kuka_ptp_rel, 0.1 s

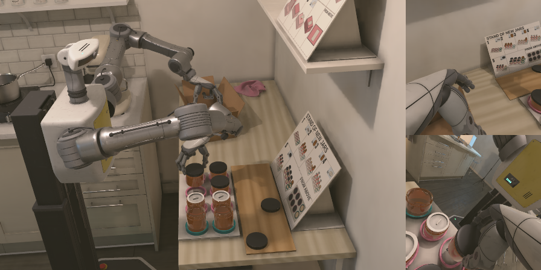R joints 104 28 -108 88 -40 84 42, 445 6 142, -1 2 -100, -95 -31 0, 65, tips 12 11 134, 26 92 135, 7 92 135, -11 46 60. L joints 96 110 -102 121 -88 36 -135, 500 365 227, 4 -34 -94, -99 -13 0, 93, tips 10 3 134, 26 -106 135, 7 -106 135, -11 -44 71. Torso joints 718. Base. Camera 539 -1391 1101, -3 86 -50, 100 1 -5

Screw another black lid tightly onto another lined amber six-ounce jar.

R: PTP_REL {A1 0.80, A2 -0.01, A3 0.85, A4 1.07, A5 -3.23, A6 1.78, A7 -5.37}
R: GRIP(50.3)
L: PTP_REL {A1 0.10, A2 -0.74, A3 0.67, A4 1.31, A5 -1.67, A6 0.01, A7 3.45}
L: GRIP(92.7)
